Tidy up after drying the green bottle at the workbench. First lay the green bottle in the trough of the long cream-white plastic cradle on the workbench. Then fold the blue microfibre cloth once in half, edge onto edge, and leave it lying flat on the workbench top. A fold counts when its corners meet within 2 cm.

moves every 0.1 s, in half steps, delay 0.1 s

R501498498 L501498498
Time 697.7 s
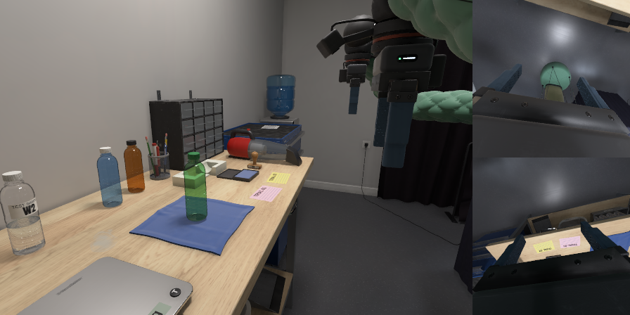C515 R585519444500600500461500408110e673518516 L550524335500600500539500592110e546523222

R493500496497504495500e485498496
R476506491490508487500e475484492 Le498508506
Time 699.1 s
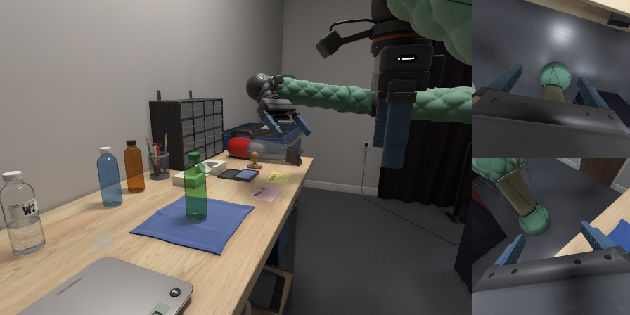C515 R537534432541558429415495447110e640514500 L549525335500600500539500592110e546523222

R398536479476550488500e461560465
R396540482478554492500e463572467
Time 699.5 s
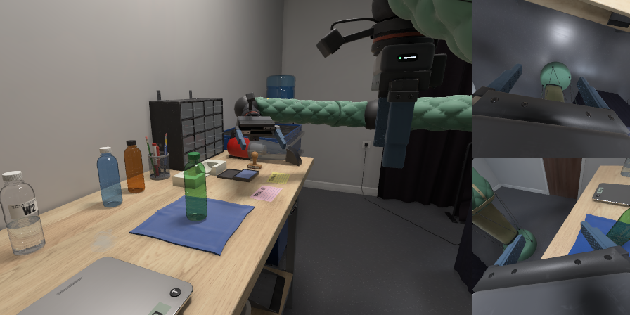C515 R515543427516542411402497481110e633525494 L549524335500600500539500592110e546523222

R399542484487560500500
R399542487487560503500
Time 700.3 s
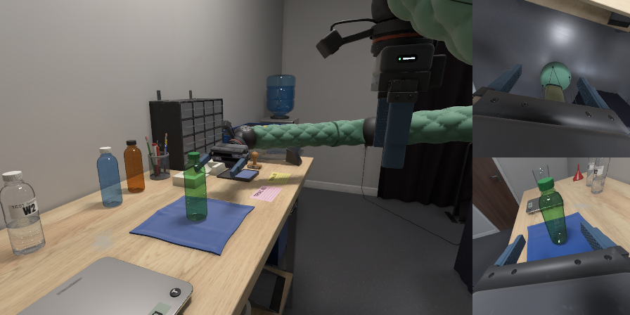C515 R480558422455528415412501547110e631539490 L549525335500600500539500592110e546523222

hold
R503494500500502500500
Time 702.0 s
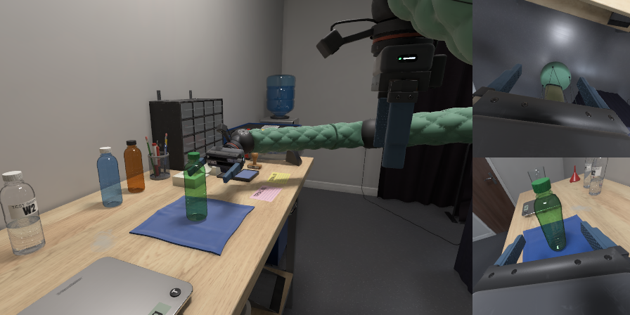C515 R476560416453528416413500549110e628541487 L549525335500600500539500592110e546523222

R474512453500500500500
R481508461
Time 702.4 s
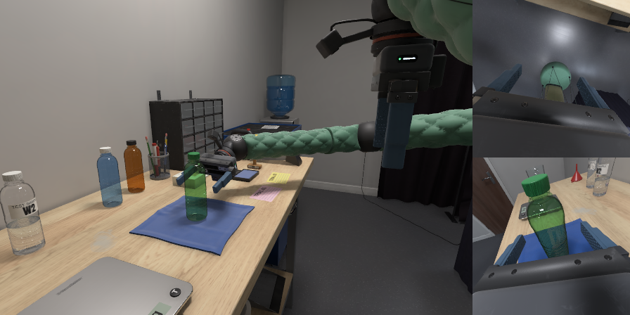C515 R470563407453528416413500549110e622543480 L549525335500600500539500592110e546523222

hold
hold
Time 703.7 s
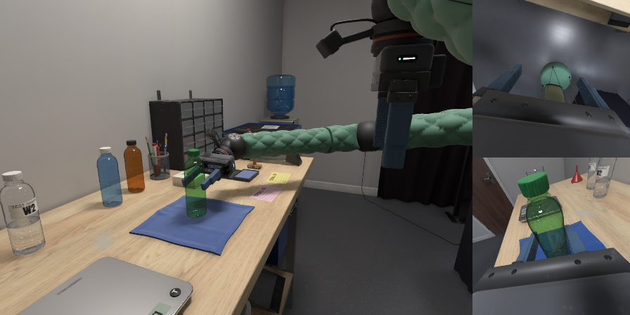C515 R470560406453528416413500549052e620542479 L549525335500600500539500592110e546523222

R504450501e485478490
R504468501e483494486
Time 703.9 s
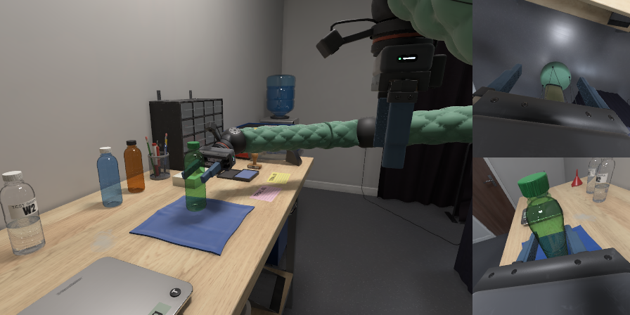C515 R470555406453527416413500549051e620538480 L549524335500600500539500592110e546523222

R503480503e484500484
Re483506483
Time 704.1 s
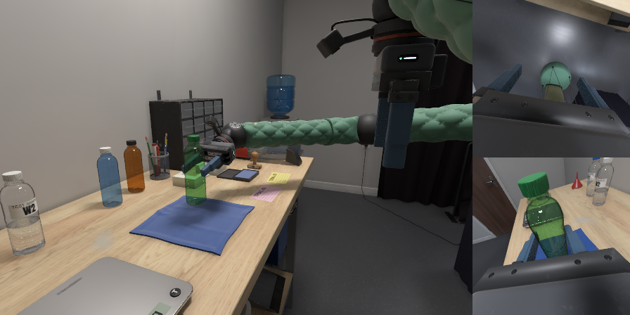C515 R470552405453527416413500549051e620536480 L549524335500600500539500592110e546523222

hold
hold
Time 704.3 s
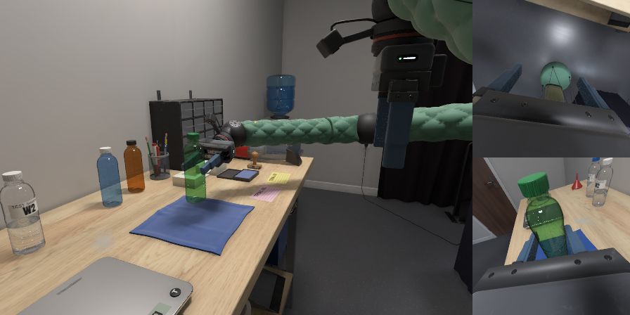C515 R470551406453527416413500549051e620535480 L549524335500600500539500592110e546523222

R503498513508500499500
R501500527515502497500
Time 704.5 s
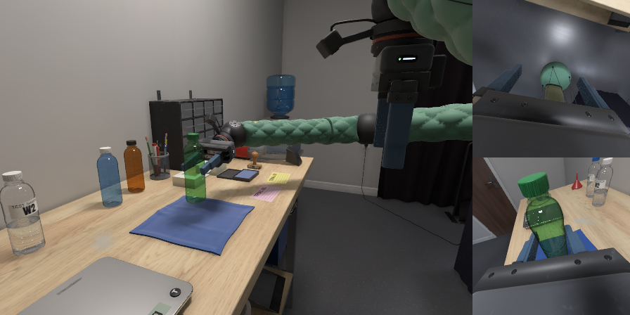C515 R470551406453527416413500549051e620535480 L549525335500600500539500592110e546523222

R499504548526506493500
R497508567536508491500
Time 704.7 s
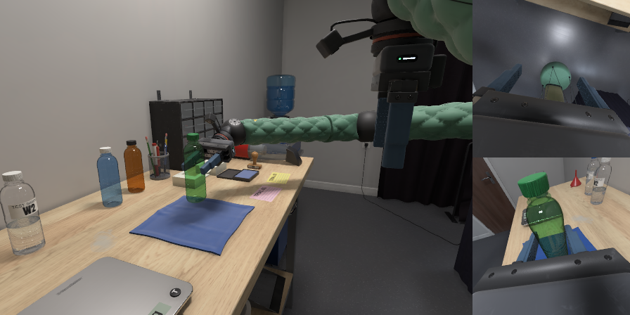C515 R469552408453532418413498549051e620533481 L549525335500600500539500592110e546523222

R495510581545508490500
R494512586549508488500
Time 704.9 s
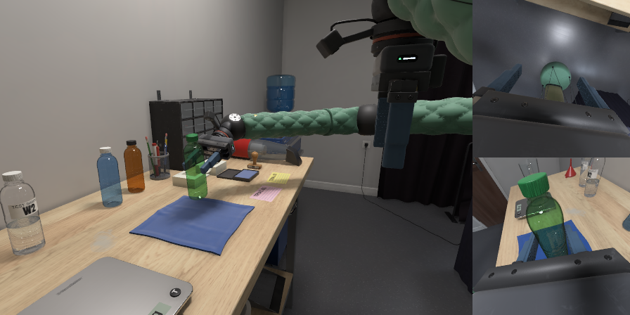C515 R469553415452543424414495551051e621526482 L549525335500600500539500592110e546523222

R495510591551510488500
R496510593551510488500
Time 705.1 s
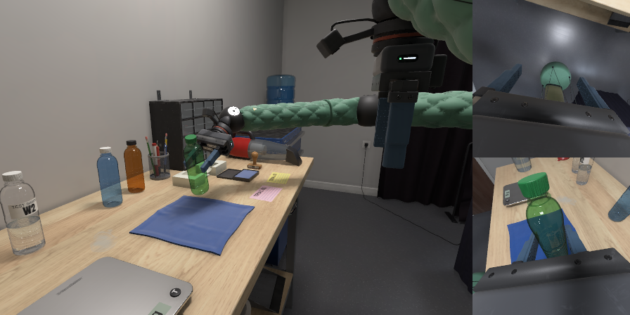C515 R468555424452557433415489552051e620517483 L549525335500600500539500592110e546523222

R496510596551510488500
R496510596551510488500
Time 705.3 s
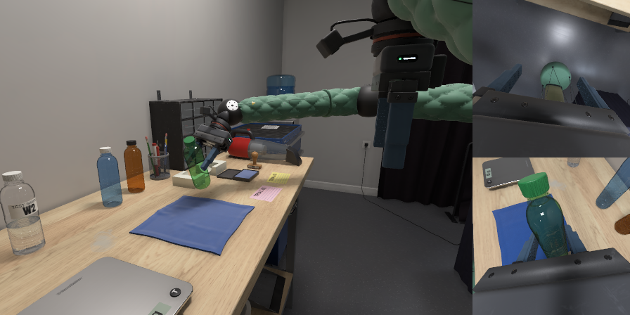C515 R467556433452569446417483553051e620509482 L549525335500600500539500592110e546523222

R496508593550510489500e464448455
R498506594550510489500
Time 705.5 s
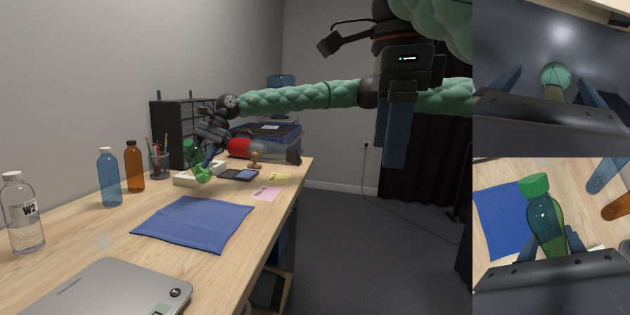C515 R466558443453580461418477552051e618502480 L549525335500600500539500592110e546523222

R498504594550510489500
R498504597551512488500
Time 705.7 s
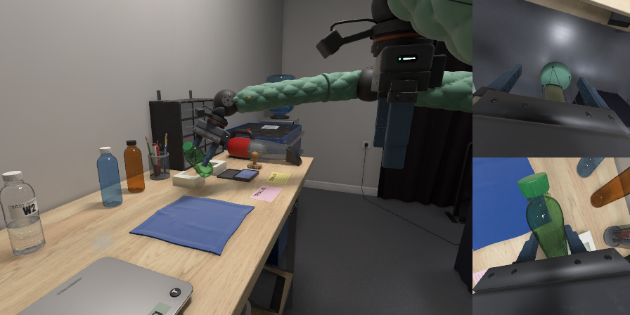C515 R465559453455586477418471550051e617495477 L549525335500600500539500592110e546523222

R498504594551510488500
R498504594551510488500
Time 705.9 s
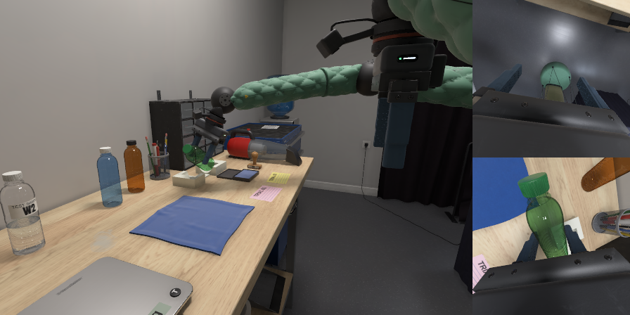C515 R464559460457590490419466548051e614491473 L549525335500600500539500592110e546523222

R498504594550510489500
R499506592549510488500
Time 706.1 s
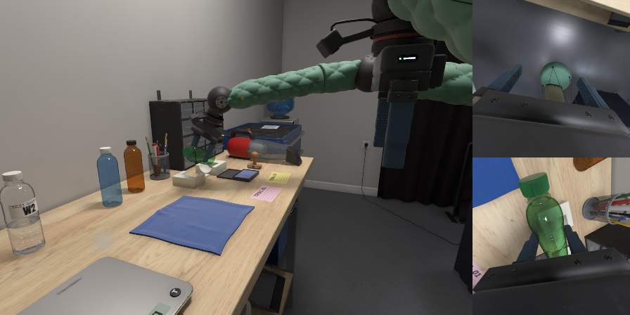C515 R463560473462591513419460543051e611488469 L549525335500600500539500592110e546523222

R499518592542508490500
R499534590531506494500e451580452
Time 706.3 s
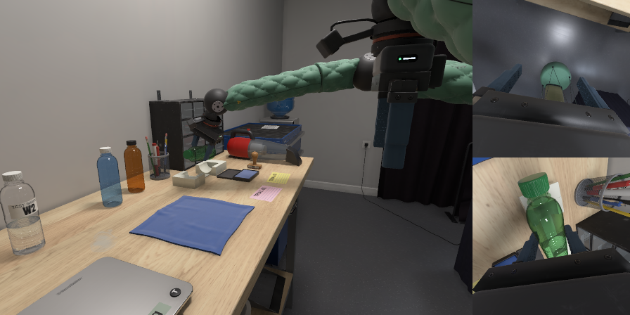C515 R462561483466589530419456539051e608488464 L549525335500600500539500592110e546523222

R500542572518504497500e459590461
R503540549
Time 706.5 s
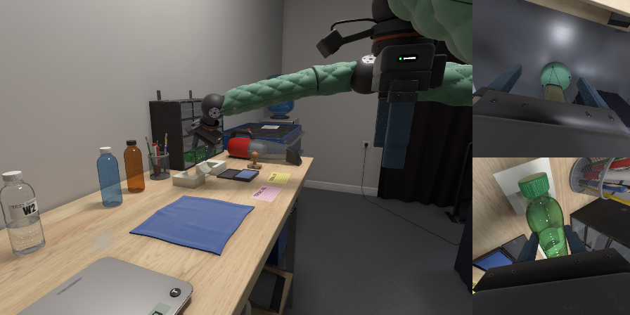C515 R462564492469586541419453535051e605492461 L549525335500600500539500592110e546523222

R503524521
hold
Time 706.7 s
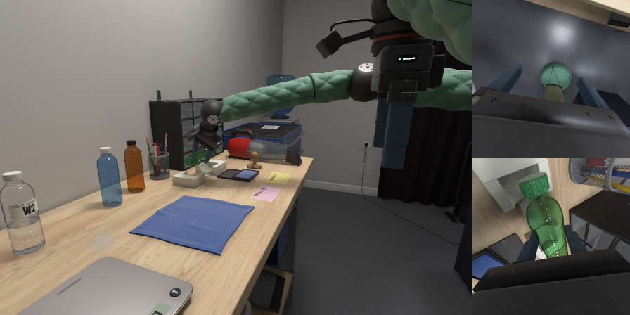C515 R461568498470585544419453535051e604497460 L549525335500600500539500592110e546523222

hold
R507498498
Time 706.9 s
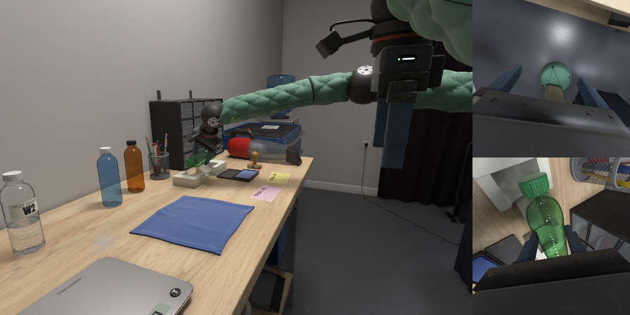C515 R461569499470584544419453534051e603497460 L549525335500600500539500592110e546523222

R506500499
R504504498
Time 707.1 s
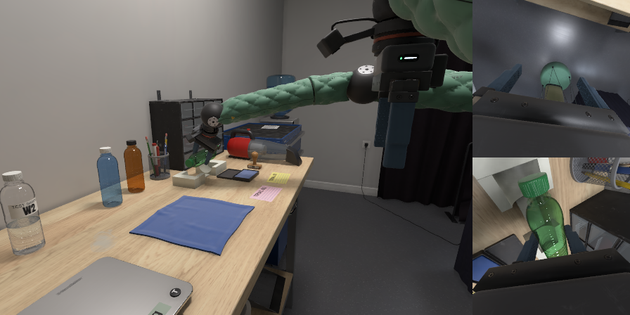C515 R461569499470584544419453534051e603497460 L549524335500600500539500592110e546523222

R504506495
R505508494499498502500
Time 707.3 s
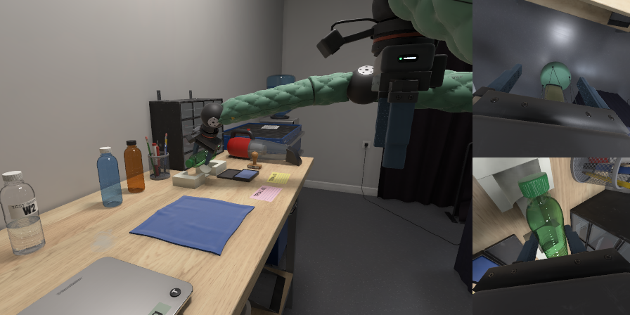C515 R461570499470585544419453534051e603498460 L549525335500600500539500592110e546523222

R504506495
R504506498
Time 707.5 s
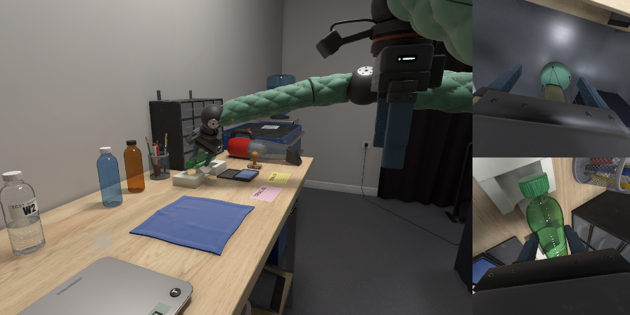C515 R461571498469585544419453534051e603498460 L549525335500600500539500592110e546523222

R504508498
R506508499
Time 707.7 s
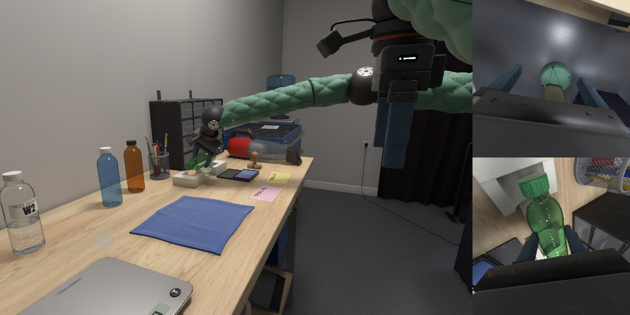C515 R461572498469585543419453534051e603499460 L549524335500600500539500592110e546523222

R506508499
R506506499500500500500
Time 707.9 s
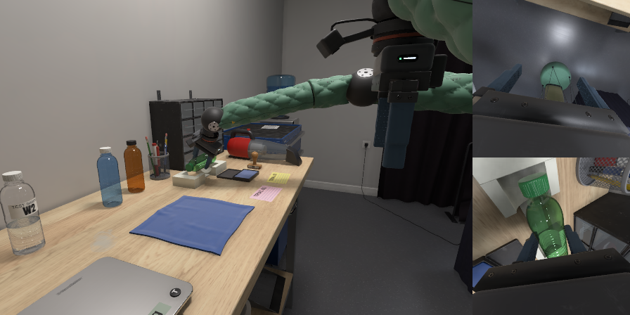C515 R461574498469585543419453534051e603500460 L549525335500600500539500592110e546523222

R506506499
R506506499
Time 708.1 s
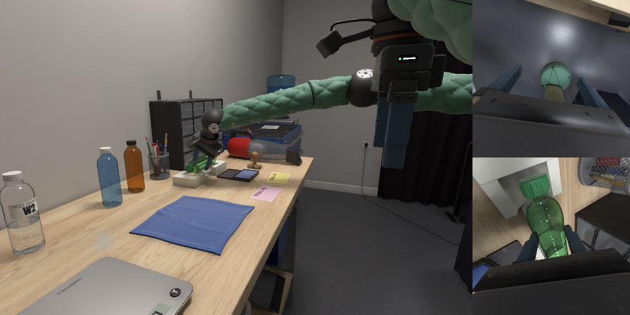C515 R461575498469585543419453534051e603500460 L549525335500600500539500592110e546523222

R506508499
R504508498
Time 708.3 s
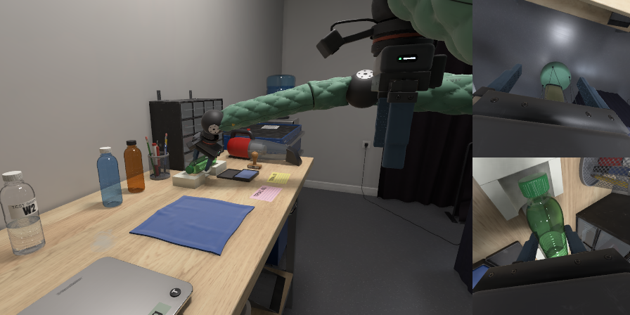C515 R461576498469585543419453534051e603501460 L549525335500600500539500592110e546523222

R503508500
R504508501
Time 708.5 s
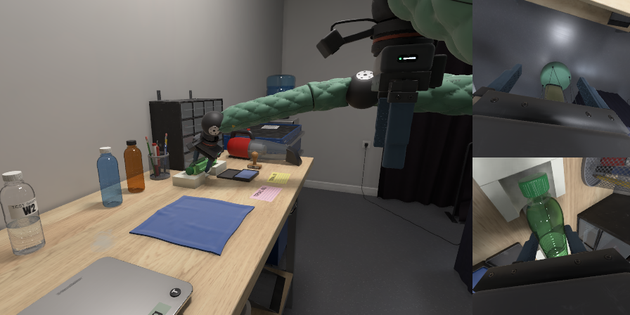C515 R461577498469585543419453534051e603502460 L549525335500600500539500592110e546523222

R507508501
R506508499
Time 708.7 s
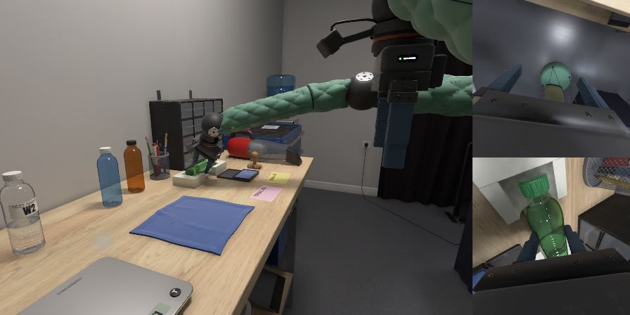C515 R461578498469585543419453534051e603503460 L549525335500600500539500592110e546523222

R506508499
R506508499
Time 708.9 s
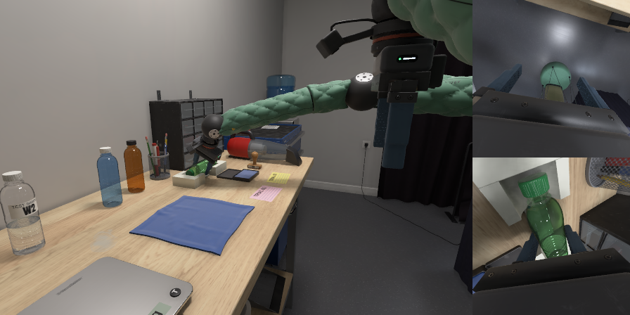C515 R461580498469585543419453534051e603503460 L549525335500600500539500592110e546523222

R507496501
R506494499
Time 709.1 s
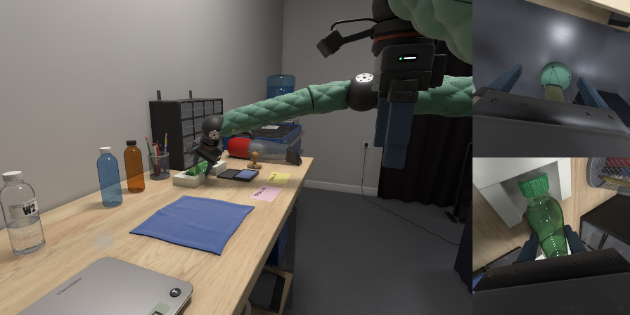C515 R461580498469584544419452533051e603503460 L549524335500600500539500592110e546523222

hold
hold
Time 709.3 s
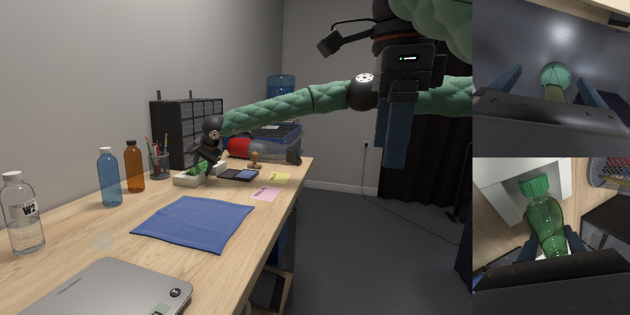C515 R461580498469585543419453534051e603503460 L549525335500600500539500592110e546523222

hold
hold
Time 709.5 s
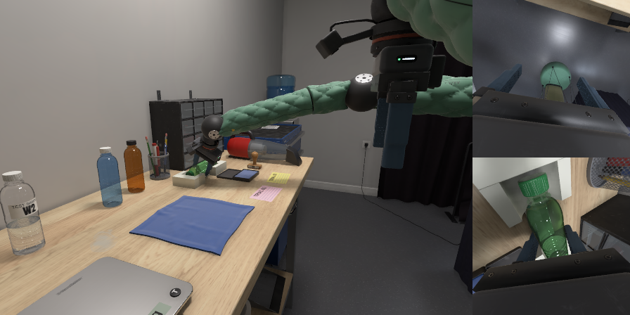C515 R461580498469585543419453534051e603503460 L549525335500600500539500592110e546523222

R506494499500500500516
R504496501
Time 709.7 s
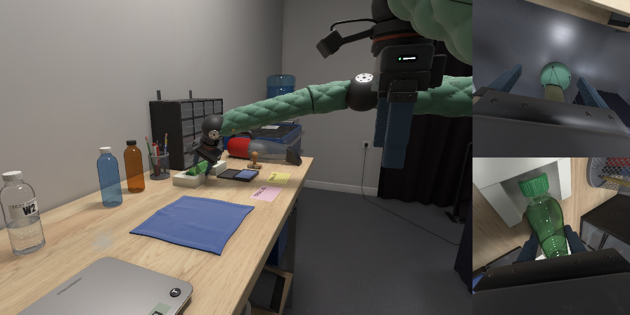C515 R461580497469585543419453534051e603503460 L549525335500600500539500592110e546523222

hold
hold
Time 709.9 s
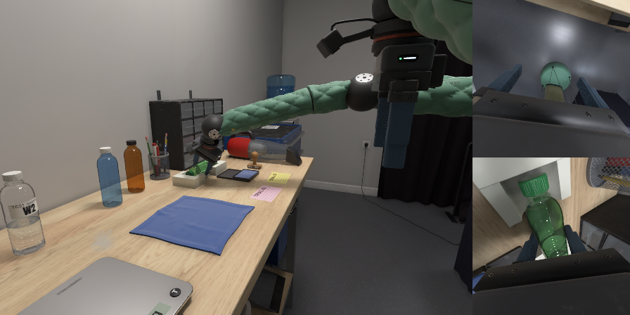C515 R461580498469585543419453534057e602503460 L549524335500600500539500592110e546523222

hold
hold
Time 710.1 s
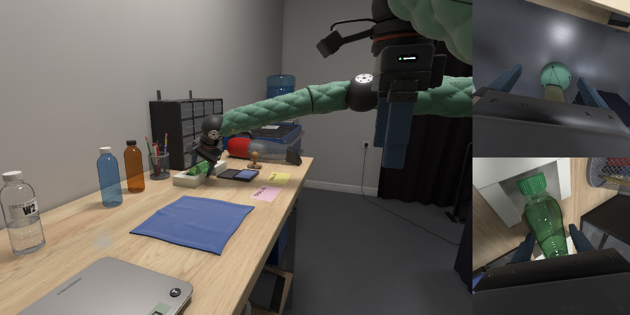C515 R461580498469585543418453534067e602504460 L549525335500600500539500592110e546523222

R512474492 L490508510500512500496e499496502
R519454480 L473520520500526500488e498484506
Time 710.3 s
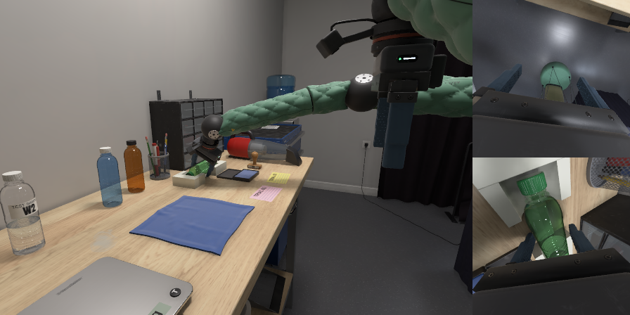C515 R461580498469585543418453534067e602504460 L549525335500600500539500592110e546523222

R528436463494500498500 L459530531500538500500e495478509
R537438445488500493500 L448536538500548500488e494466511
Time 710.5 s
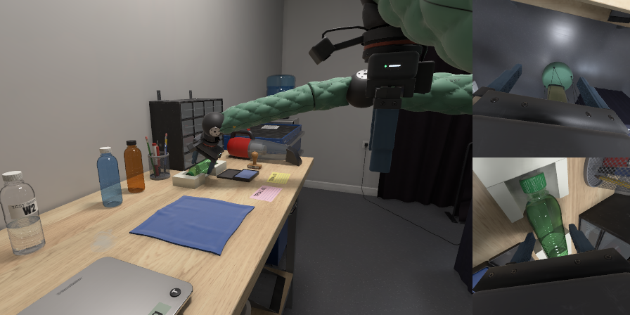C515 R462577497469585543419453534067e604499462 L547526336501600500544500590110e546521222

R547450424477500484500 L440542541502554501500e493456515
R552472408467500478500 L437544542502556501491
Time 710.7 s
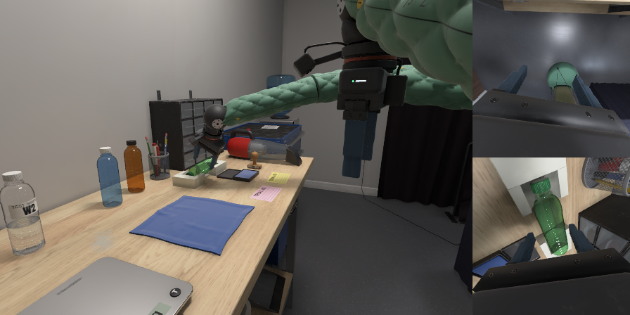C515 R466570491471587540418456536067e607493465 L541531340501600499561500579090e546517222

R556490401462500474500 L436548543502556501500
R554492400462500474500 L432548548502556501490e483494543
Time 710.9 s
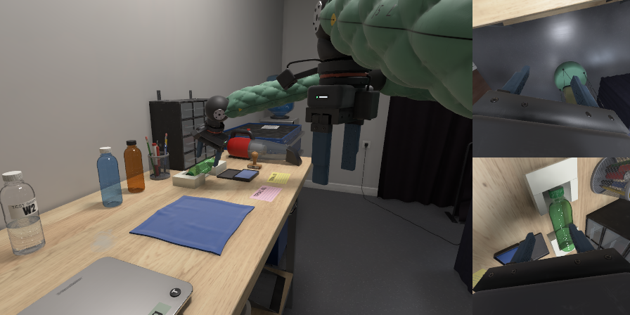C515 R471567482478592531415466540067e609490466 L534536344501600500575500566081e545514223

R555496398467498478500 L429548548500556503500e484490541
R557500402471498481493 L431546546500554503491e482510553
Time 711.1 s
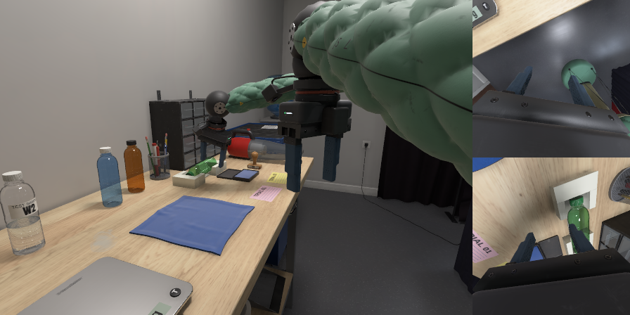C515 R476566471487597519412480543067e610489468 L527541349501600500587499549071e543514227

R559506403477498484500 L431554549500554500500e480532562
R553512404483498486487 L428552550502552501490e482530563
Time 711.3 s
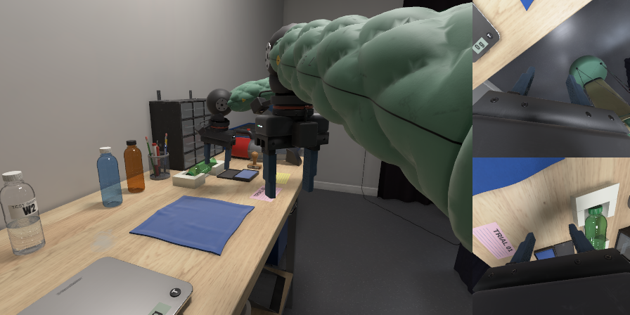C515 R482566461493599509411489544067e612488470 L519547353501600500595500531062e542514232

R551520407489496491500 L425556550502552501500e482530568
R548526410493496496493 L427552548500550503488e483526571
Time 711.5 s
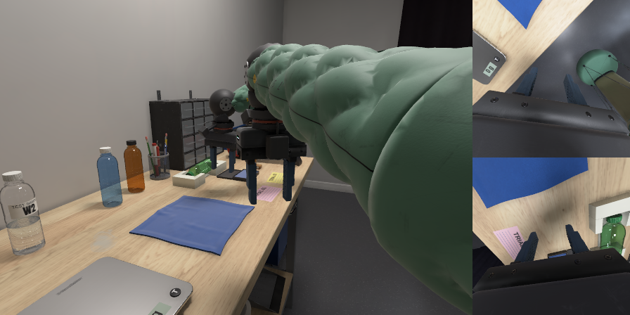C515 R487567451498600503410496543054e613488471 L511552358501600500599499513052e540517237

R548528410496496499500 L428556552500548503500e483524577
R548530413497494497493 L431558549500544503500
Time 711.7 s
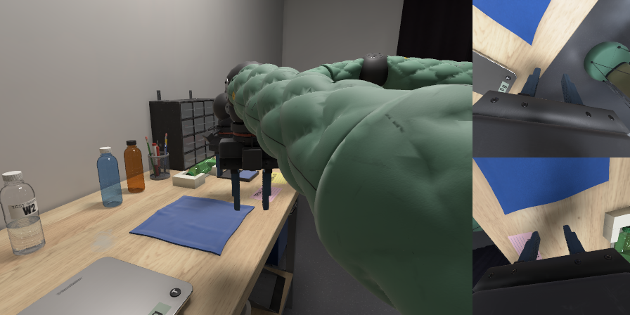C515 R492570442499600501409499542047e615487473 L503558363501600500600499494040e539518243

R545522420498494499500 L438560544502538501500
R541526428 L448566535502530501500
